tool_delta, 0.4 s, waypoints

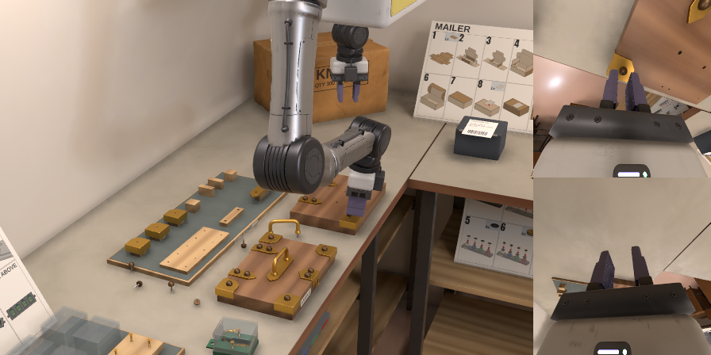R 214 701 1992, 0 100 0, 100 0 4, 30. L 190 788 1509, -11 99 7, 17 -5 98, 16. Base. Camera 1648, 0 43 90, 100 1 0

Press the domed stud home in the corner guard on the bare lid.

R500500500500500500500 L503500494506487500500 B500500500
